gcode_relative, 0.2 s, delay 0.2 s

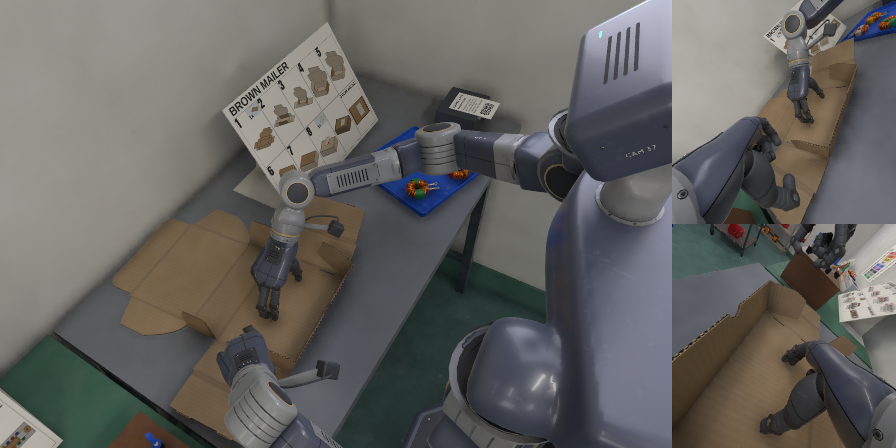R 530 28 15, 1 2 -100, 0 100 2, 90, tips 16 -7 124, 23 96 126, 6 100 124, -10 41 65, -21 39 58. L 439 220 120, 15 -13 -98, -77 61 -20, 29, tips 16 -16 107, 16 -77 108, 6 -44 75, -10 -40 66, -21 -39 59. Base. Camera 105 477 922, 35 -56 -75, -88 -47 -6

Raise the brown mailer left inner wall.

T1 G91 G1 X0.0 Y0.0 Z0.0 A0.0 B0.0 C0.0 S75.2
T2 G91 G1 X0.9 Y25.8 Z-29.5 A0.9 B1.0 C3.0 S28.9
